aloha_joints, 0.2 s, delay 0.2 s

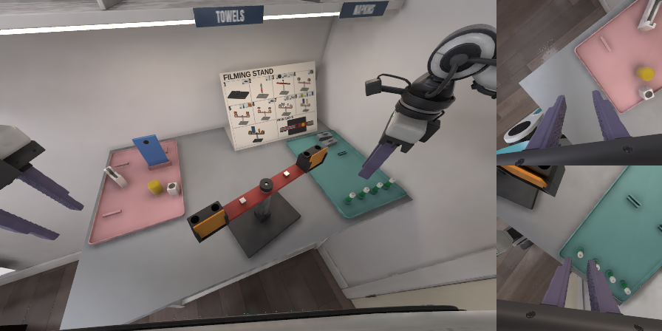R joints 111 67 -102 110 -80 94 -5, 414 -329 1025, 0 0 -100, 74 -68 0, 26. L joints 97 84 -74 131 -73 107 -51, 300 340 1057, 0 0 -100, 98 -19 0, 45. Torso joints 386. Base. Head -3 48. Camera 149 -4 1354, 67 -3 -74, -5 -100 0
[1.701, 1.461, -1.292, 2.290, -1.282, 1.864, -0.883, 0.36, 1.945, 1.162, -1.784, 1.922, -1.389, 1.649, -0.079, 0.20, 0.386, 0.000, 0.000, 0.000, -0.051, 0.838]

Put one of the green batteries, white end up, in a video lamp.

[1.705, 1.458, -1.289, 2.288, -1.277, 1.869, -0.882, 0.36, 1.922, 1.199, -1.872, 1.946, -1.445, 1.553, 0.081, 0.20, 0.384, 0.000, 0.000, 0.000, -0.052, 0.838]
